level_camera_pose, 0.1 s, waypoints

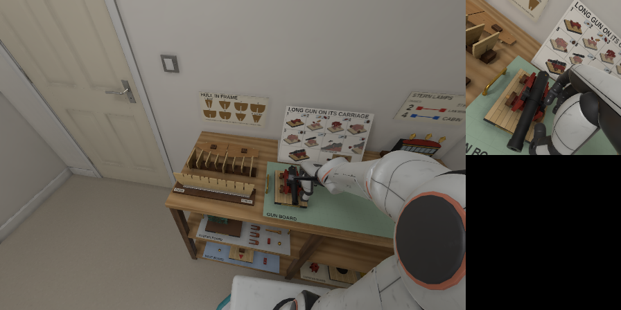R 287 652 470, -2 100 2, 18 -1 98, 24, tips 23 34 155, 24 98 156, 9 62 105, -14 57 93, -31 55 84. Base. Camera 1538, 0 69 72, 100 0 0
R572663367498600502518499598024t500500500i500500500m500500500r500500500l500500500 B500500500

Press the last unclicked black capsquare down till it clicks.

R572664367498600502519499598024i499501501l500500499 B501500500
